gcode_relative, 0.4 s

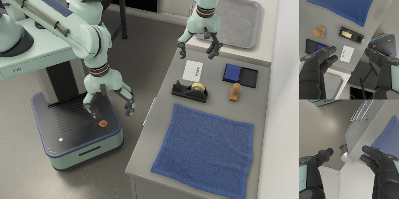R 641 93 318, 15 9 -99, 30 95 13, 83, tips 0 -58 177, 15 47 178, -15 47 178. L 554 477 358, 0 0 -100, -34 -94 0, 83, tips 0 59 177, 15 -47 178, -15 -47 178. Camera 1215 -55 1094, -56 28 -78, 44 90 0

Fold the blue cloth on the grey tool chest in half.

T1 G91 G1 X43.1 Y15.4 Z-8.5 A2.6 B-3.0 C-7.1 S52.0
T1 M100 (thumb) 0.0 11.7 0.1
T1 M100 (index) 0.0 -13.7 0.1
T1 M100 (middle) 0.0 -13.7 0.1
T2 G91 G1 X15.6 Y-34.3 Z-12.6 A-0.3 B-0.1 C-7.7 S52.3
T2 M100 (thumb) 0.0 -11.5 0.0
T2 M100 (index) 0.0 13.8 0.1
T2 M100 (middle) 0.0 13.8 0.1
